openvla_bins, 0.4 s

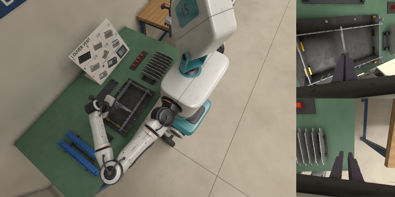R 183 -497 1036, 8 38 92, 67 -70 23, 14. L -191 48 891, 29 2 96, 46 -88 -12, 2. Base. Camera 929, -7 -38 -92

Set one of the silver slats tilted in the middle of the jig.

128 128 128 128 128 128 28 131 130 143 128 129 128 0 128 128 128
